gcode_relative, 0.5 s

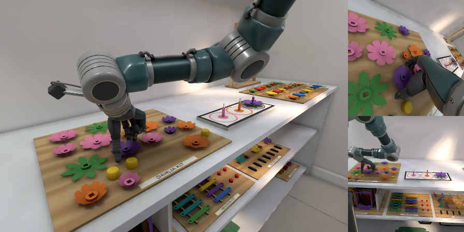R 449 -111 23, 0 -1 -100, 50 -86 1, 90, tips 15 -6 124, 24 99 125, 6 99 125, -10 40 66, -21 39 59. Base. Camera 100 158 261, 54 -77 -35, -82 -57 -2

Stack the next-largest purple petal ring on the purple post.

G91 G1 X0.1 Y-0.3 Z-0.5 A0.0 B0.0 C0.0 S78.2
M100 (thumb) 0.0 5.1 0.0
M100 (index) -0.1 -6.7 -0.1
M100 (middle) 0.0 -7.2 1.0
